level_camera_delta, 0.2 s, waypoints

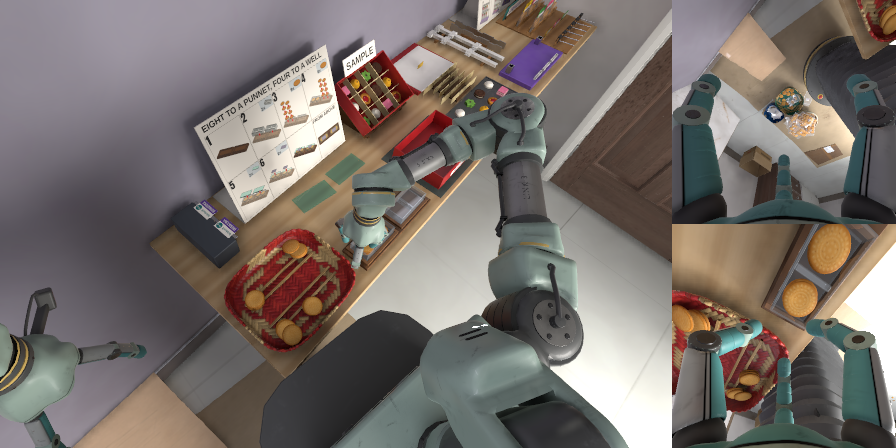R 90 795 430, -2 100 3, 76 4 -65, 58, tips 0 -37 147, 32 19 147, -32 19 147. L -327 579 80, 0 100 0, 77 0 63, 142, tips 0 82 147, 71 -41 147, -71 -41 147. Base. Camera 873, 4 85 53, 100 -5 0

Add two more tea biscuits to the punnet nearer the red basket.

R465500451504500505500t500500500i500500500m500500500 L500500500500500500500 B500500500
